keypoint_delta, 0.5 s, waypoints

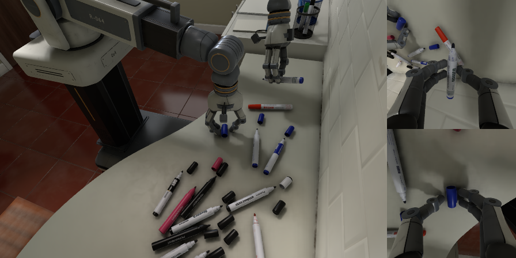R 45 518 447, 0 100 0, -99 0 10, 26, tips 0 -22 146, 12 21 147, -12 21 147. L 213 438 569, 1 88 -48, 67 34 66, 14, tips 0 16 145, 12 -15 146, -12 -15 146. Camera 536, -7 75 66, 100 10 0

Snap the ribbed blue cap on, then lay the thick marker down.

R500503500491500500511501498t500505500i500495500m500495500 L500500500491495491509505509t500490496i500508497m500508497
